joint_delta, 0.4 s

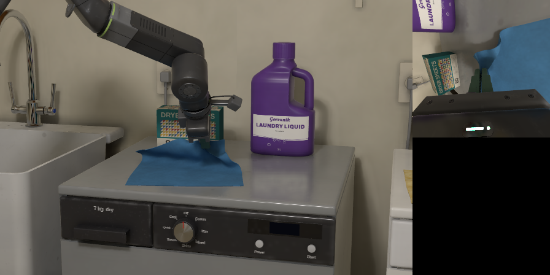R joints -40 56 57 47 49 3, 558 513 920, -4 67 -74, 16 -72 -67, 3. Torso joints 456. Camera 985 -994 1248, -27 94 -20, 96 27 0

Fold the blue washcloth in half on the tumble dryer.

R586500552658579319500
